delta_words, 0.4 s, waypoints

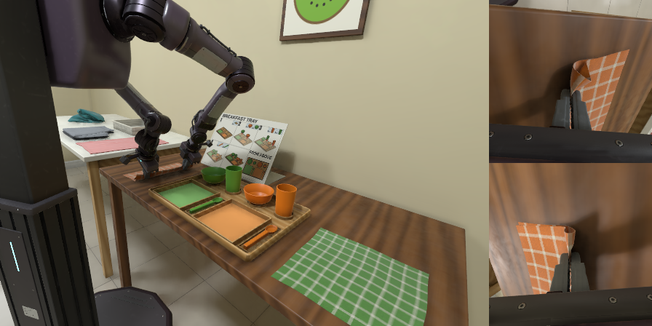R -266 393 1077, -38 86 33, 65 50 -57, 2. L -394 390 936, -25 86 45, -65 -50 58, 2. Base. Camera 415, 2 31 95, 100 -7 0

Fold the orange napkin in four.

R left 2 tipright 1 close 1 L up 1 tipaway 0 close 2 B500500500
